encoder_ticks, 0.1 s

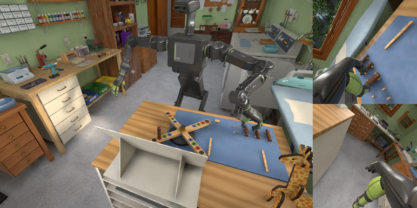R joints 63 91 -92 117 -134 34 -130, 396 -414 863, 0 0 -100, 100 0 0, 96, tips 15 -12 123, 21 106 124, 4 106 125, -13 107 122, -28 104 102. L joints 67 70 -79 89 56 -108 113, 381 534 900, -25 -5 -97, 20 -98 0, 34, tips 15 -22 124, 24 -71 125, 6 -72 125, -10 -40 66, -21 -39 59. Torso joints 440. Base. Camera 1193 465 1503, -69 -46 -56, -54 84 -3
2763,3085,1001,3374,523,2438,564,96,15,-12,123,21,106,124,4,106,125,-13,107,122,-28,104,102,2810,2849,1147,3060,2689,815,3335,34,15,-22,124,24,-71,125,6,-72,125,-10,-40,66,-21,-39,59,440,0,0,2048

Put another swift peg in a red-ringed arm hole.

2763,3086,1001,3374,522,2438,564,96,15,-12,123,21,106,124,4,106,125,-13,107,122,-28,104,102,2798,2852,1144,3059,2688,827,3341,34,15,-22,124,24,-72,125,6,-72,125,-10,-40,67,-21,-39,59,440,0,0,2048
